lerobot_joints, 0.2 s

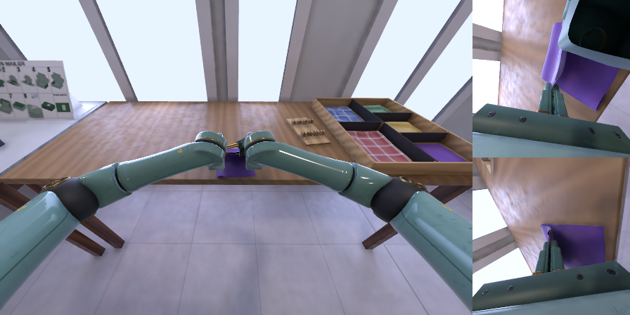R joints 82 20 -74 95 53 -94 10, 674 -49 63, 74 5 -67, -67 3 -74, 2. L joints 82 21 -75 96 53 -96 13, 673 60 62, 74 -2 -67, -67 -6 -74, 2. Torso joints 189. Base. Head 0 42. Camera 220 0 447, 74 0 -67, 0 -100 0
{"right_j1.pos": 82.2, "right_j2.pos": 19.8, "right_j3.pos": -74.5, "right_j4.pos": 94.8, "right_j5.pos": 52.8, "right_j6.pos": -94.1, "right_j7.pos": 10.0, "right_grip.pos": 2, "left_j1.pos": 82.3, "left_j2.pos": 20.8, "left_j3.pos": -74.8, "left_j4.pos": 95.6, "left_j5.pos": 53.3, "left_j6.pos": -95.8, "left_j7.pos": 12.7, "left_grip.pos": 2, "t1.pos": 188.9, "forward.pos": 0.0, "left.pos": 0.0, "turn_left.pos": 0.0, "pan.pos": 0.0, "tilt.pos": 42.0}

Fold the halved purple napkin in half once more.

{"right_j1.pos": 79.6, "right_j2.pos": 21.3, "right_j3.pos": -76.1, "right_j4.pos": 99.2, "right_j5.pos": 46.3, "right_j6.pos": -94.4, "right_j7.pos": 13.7, "right_grip.pos": 0, "left_j1.pos": 79.9, "left_j2.pos": 21.6, "left_j3.pos": -76.5, "left_j4.pos": 99.6, "left_j5.pos": 47.1, "left_j6.pos": -97.3, "left_j7.pos": 17.1, "left_grip.pos": 0, "t1.pos": 189.0, "forward.pos": -0.2, "left.pos": 0.0, "turn_left.pos": 0.0, "pan.pos": 0.1, "tilt.pos": 42.0}
